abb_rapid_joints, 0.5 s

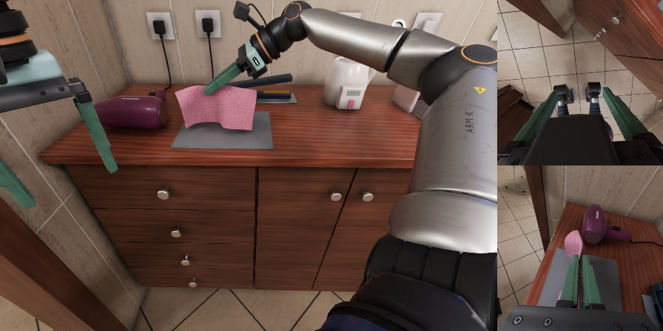R joints -32 114 40 79 147 -58 124, 546 -358 974, 58 57 -58, 75 -65 11, 4. L joints 132 -3 -102 62 -47 98 -116, 408 -47 972, 0 0 -100, 0 -100 0, 80. Torso joints 125. Camera 102 -60 1158, 57 -54 -62, -69 -72 0
T_ROB_R: MoveAbsJ [-31.9,114.1,39.8,79.4,147.0,-57.8,124.0], vmax, fine, tool0;
T_ROB_R: g_MoveTo 4.5;
T_ROB_L: MoveAbsJ [132.1,-3.1,-102.3,61.8,-46.5,98.4,-116.5], vmax, fine, tool0;
T_ROB_L: g_MoveTo 80.0;
Set_torso [125.4];

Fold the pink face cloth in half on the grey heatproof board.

T_ROB_R: MoveAbsJ [-15.3,114.3,25.7,96.2,135.2,-46.8,153.1], vmax, fine, tool0;
T_ROB_R: g_MoveTo 0.0;
T_ROB_L: MoveAbsJ [132.1,-3.0,-102.3,62.0,-46.5,98.3,-116.4], vmax, fine, tool0;
